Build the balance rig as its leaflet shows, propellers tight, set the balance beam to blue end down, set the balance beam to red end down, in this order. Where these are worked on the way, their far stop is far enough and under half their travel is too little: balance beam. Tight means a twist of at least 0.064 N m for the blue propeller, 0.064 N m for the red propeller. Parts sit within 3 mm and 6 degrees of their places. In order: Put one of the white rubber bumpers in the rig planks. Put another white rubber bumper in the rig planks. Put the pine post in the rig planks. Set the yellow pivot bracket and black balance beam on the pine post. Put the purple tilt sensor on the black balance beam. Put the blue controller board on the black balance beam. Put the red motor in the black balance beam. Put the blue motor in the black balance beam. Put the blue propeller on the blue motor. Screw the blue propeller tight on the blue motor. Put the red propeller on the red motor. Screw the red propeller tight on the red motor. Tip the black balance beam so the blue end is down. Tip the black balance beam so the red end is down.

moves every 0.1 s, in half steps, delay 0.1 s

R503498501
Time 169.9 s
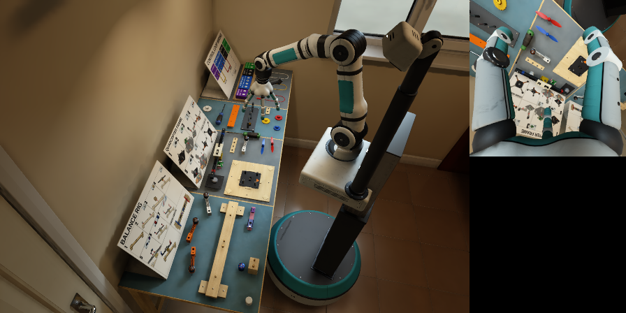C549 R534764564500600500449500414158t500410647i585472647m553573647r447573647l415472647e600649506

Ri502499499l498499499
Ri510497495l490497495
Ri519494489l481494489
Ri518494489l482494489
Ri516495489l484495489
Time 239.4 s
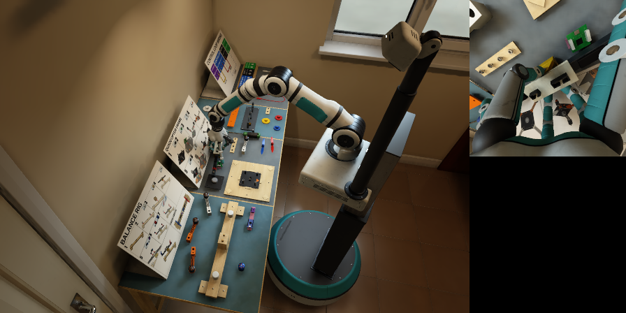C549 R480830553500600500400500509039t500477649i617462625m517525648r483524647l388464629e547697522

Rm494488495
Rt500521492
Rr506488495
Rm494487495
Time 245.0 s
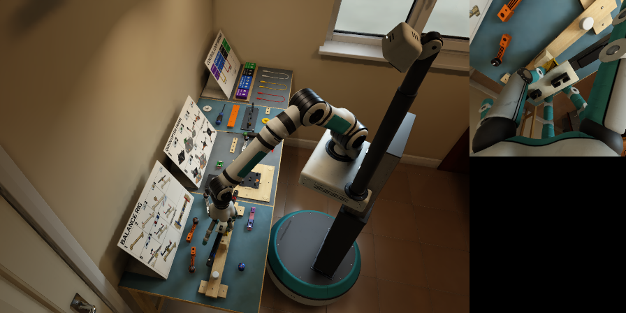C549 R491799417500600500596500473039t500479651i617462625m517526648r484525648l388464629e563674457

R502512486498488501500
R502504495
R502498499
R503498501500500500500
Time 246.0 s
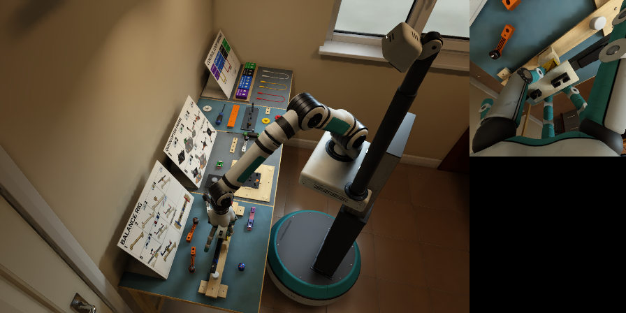C549 R490802414499600500598500481039t500479651i617462625m517526648r484525648l388464629e562677454

R504502500503500505500
R504502500502500508500
R504502500502500508500
R505502502502500508500
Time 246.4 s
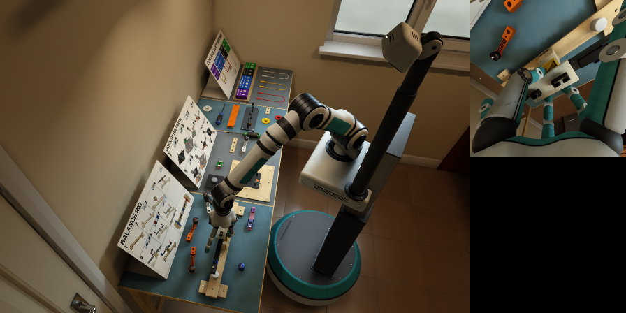C549 R491803413496600501598504480039t500479651i617462625m517526648r484525648l388464629e563676454

R505504502502500508500
R505504502
R504504500501500502500
R502504499
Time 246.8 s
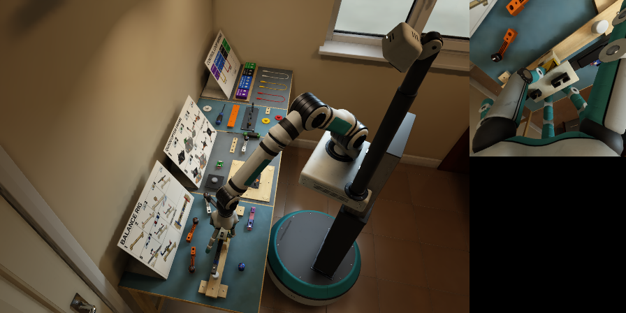C549 R491804413491600503598509481039t500479651i617462625m517526648r484525648l388464629e564676453

R503502501
hold
hold
hold
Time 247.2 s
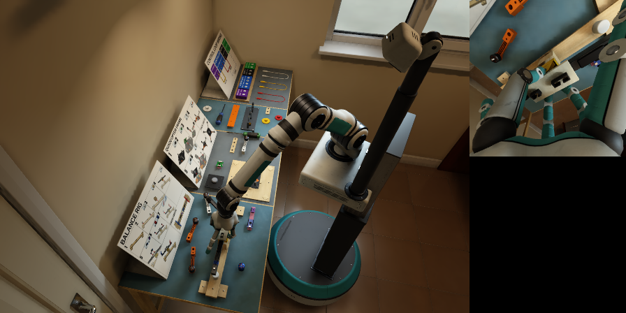C549 R491805413491600503598510481039t500479651i617462625m517526648r484525648l388464629e563676453

R500498500
hold
R501500502
R501500502
R501500502
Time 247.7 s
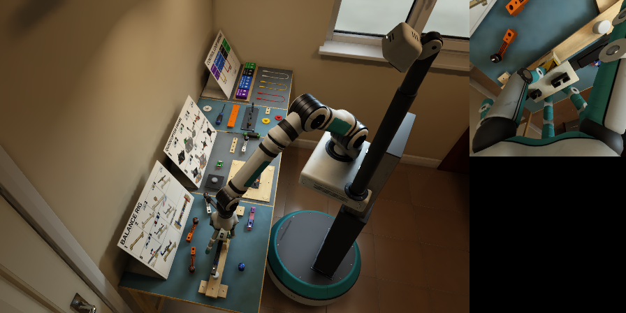C549 R491806413491600503598510481039t500479651i617462625m517526648r484525648l388464629e563676453

R503500501
R503502501
R502502499
hold
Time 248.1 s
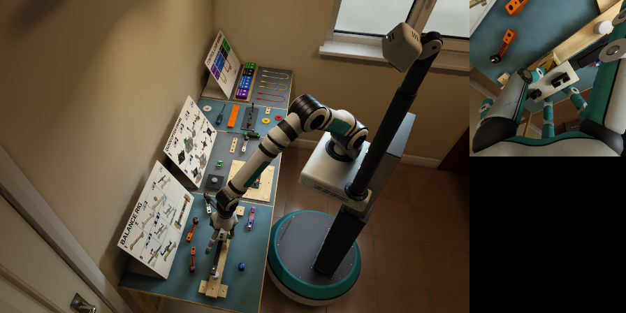C549 R491806413491600503598510481039t500479651i617462625m517526648r484525648l388464629e563677452

hold
hold
R504498503
R504500503
R504500500
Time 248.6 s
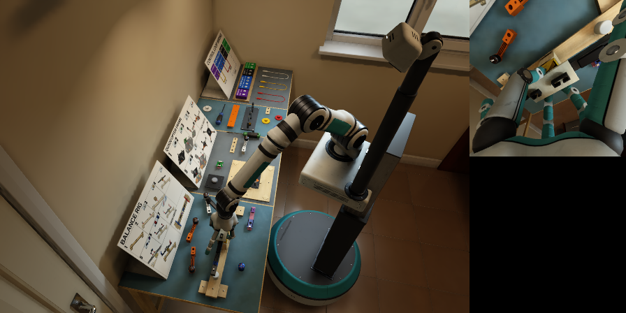C549 R491807413491600503598510481039t500479651i617462625m517526648r484525648l388464629e563677452

R504502500
R504502503
R504502503
R503502501
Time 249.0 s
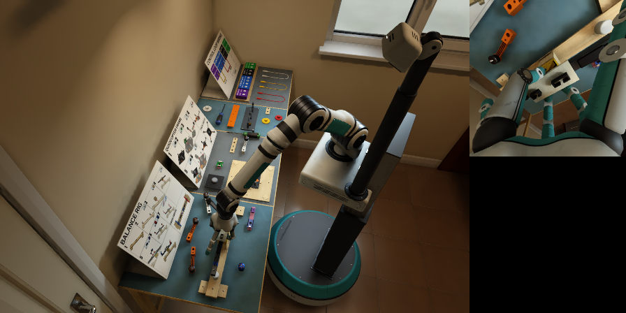C549 R491808413490600503598510481039t500479651i617462625m517526648r483525648l388464629e562678452

hold
R502500499
hold
hold
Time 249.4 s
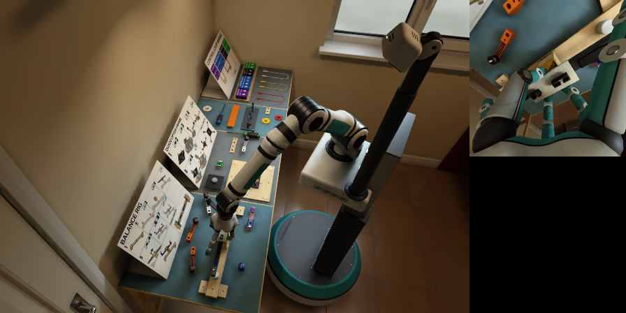C549 R491809413491600503598510481039t500479651i617462625m517526648r483525648l388464629e562678452

hold
R503498501
R503500501
R504502500
R504504500
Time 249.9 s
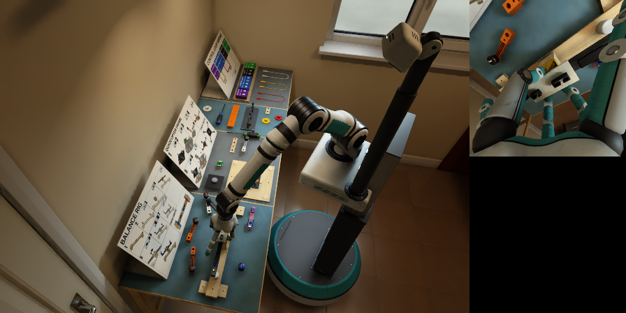C549 R491809413491600503598510481039t500479651i617462625m517526648r483525648l388464629e562678452

R503506501
R503510501
R504512500
R504512498
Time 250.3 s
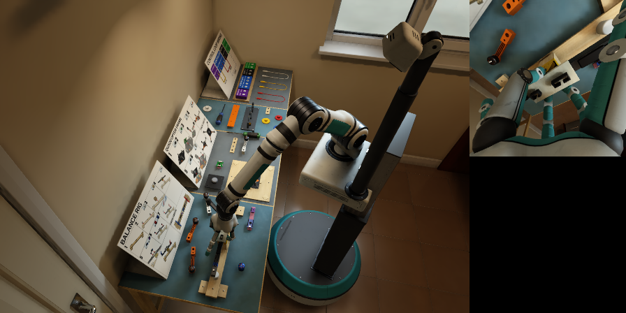C549 R491810413490599503598510481038t500479651i617462625m518525648r484524648l388464629e561679452

R504514498
R504516498
hold
R504516500
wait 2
R504514500
R504512500
R504510500
R504506500
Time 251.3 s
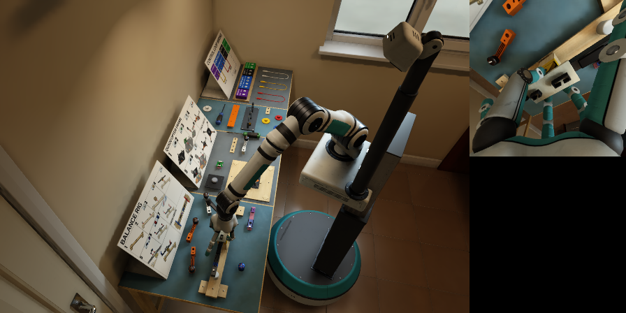C549 R491810413490599503598510480038t500480651i617462625m519525648r483524647l388464629e561679451

R506502499
R506498499
R506496499
R506492499
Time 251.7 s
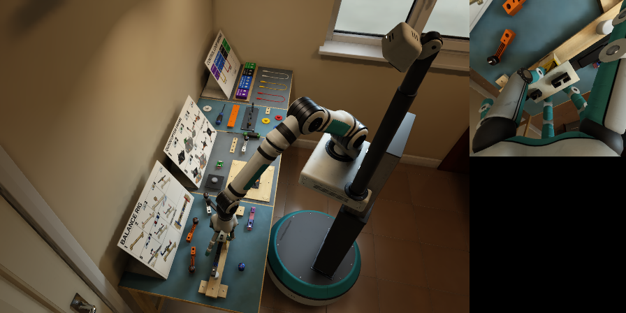C549 R491810413490599503598510481038t500479651i617462625m519525648r483524648l388464629e562679452

R506490499
R506490499
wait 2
R504494500
R504498500
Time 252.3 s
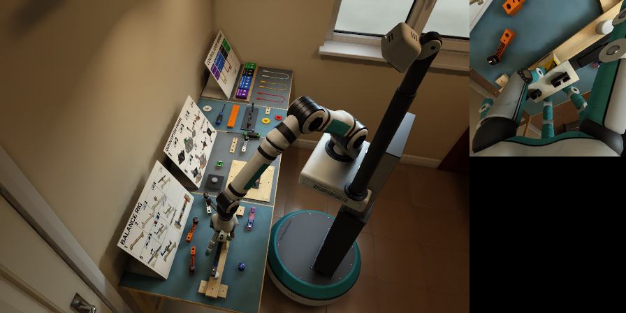C549 R491809413490599503598510481038t500479651i617462625m518525648r483524648l388464629e562678452

hold
hold
R504498500502500499500
R504498498504500498500
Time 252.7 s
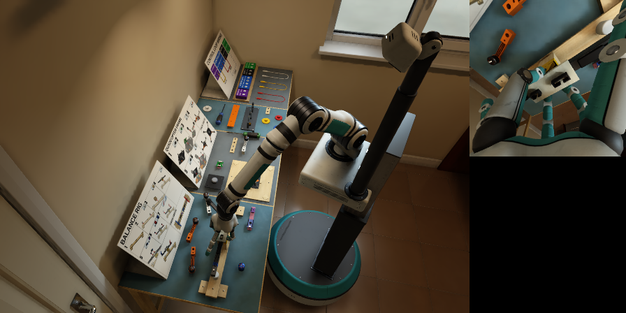C549 R491810413490599503598510481038t500479651i617462625m518525648r483524648l388464629e562678452

R504498498504500498500
R504498498504500498500
R504498498504500498500
R505498497504500498500
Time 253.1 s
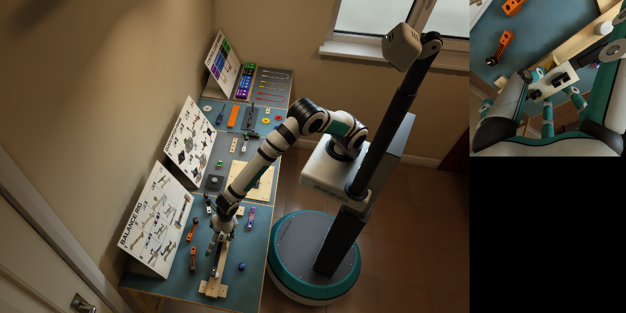C549 R491810413491599506598510481038t500479651i617462625m518525648r483524648l388464629e562679451

R506496499504500498500
R506496499504500498500
hold
hold
